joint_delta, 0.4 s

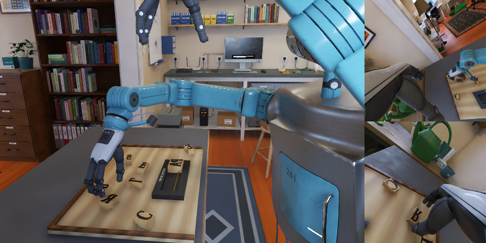R joints 110 42 -88 89 96 -59 -2, 617 -151 933, -1 0 -100, 66 75 -1, 58, tips 15 10 125, 21 83 126, 4 83 125. L joints 149 -8 -63 51 79 -115 58, 471 -42 1283, 0 0 -100, -100 0 0, 96, tips 15 12 123, 21 -106 124, 4 -106 125. Torso joints 179. Base. Camera 606 476 1280, -26 -92 -29, -96 28 -1

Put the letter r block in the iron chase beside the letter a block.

R499498496505479512530501t499500500i500500500m500500500 L500500500501500500500500 B500500500
